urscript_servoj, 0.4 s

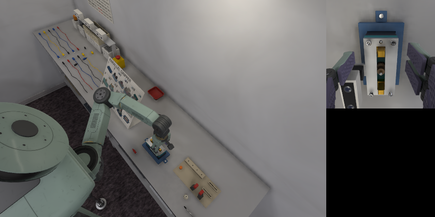R joints -44 102 73 126 71 96 12, 570 -131 119, 0 0 -100, -99 11 0, 71. Torso joints 612. Base. Camera 232 -424 1094, 45 39 -81, 68 -73 3
servoj([-0.7716, 1.7782, 1.2808, 2.1935, 1.2343, 1.6791, 0.2151])
rq_move(103)
set_torso([0.612])
set_base([0.000, 0.000, 0.0000])

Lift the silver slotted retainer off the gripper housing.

servoj([-0.7670, 1.7586, 1.3273, 2.2130, 1.2770, 1.6529, 0.2048])
set_base([0.000, 0.000, 0.0002])
